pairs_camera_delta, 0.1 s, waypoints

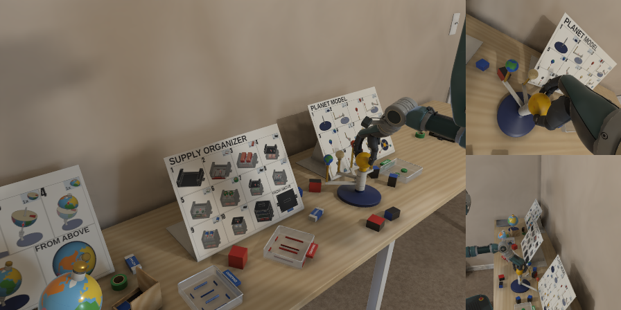R 446 9 1234, 1 90 44, -31 -41 86, 45, tips 14 17 124, 24 77 126, 6 77 125, -10 43 56, -22 42 51. Base. Camera 709, -2 -90 -44

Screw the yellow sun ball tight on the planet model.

position x=-3 y=+2 z=-2 rotation rx=+0.3 ry=+24.5 rz=+11.4 grip=-14 thumb thumb_x=+4 thumb_y=+21 thumb_z=-4 index index_x=-1 index_y=-10 index_z=-1 middle middle_x=+0 middle_y=-10 middle_z=-2 ring ring_x=+0 ring_y=+0 ring_z=+0 little little_x=+0 little_y=+0 little_z=+0 | base forward=+0 left=+0 turn_left=+0.0
